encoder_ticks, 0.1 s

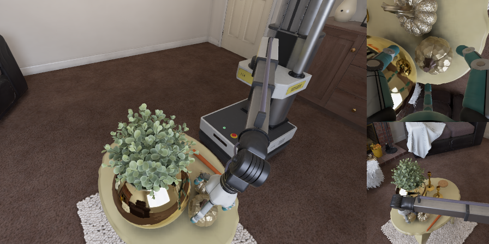R joints -35 216 248 -20 -92 -45, 833 445 585, 17 -30 -94, 20 94 -26, 125, tips 0 -71 147, 61 35 147, -61 35 147. Torso joints 337. Camera 1105 666 1198, -46 -62 -64, -83 56 5
1651,216,248,1822,1003,1531,125,0,-71,147,61,35,147,-61,35,147,337

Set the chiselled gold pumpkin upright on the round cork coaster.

1649,216,248,1813,1001,1533,126,0,-71,146,61,36,146,-61,36,146,309
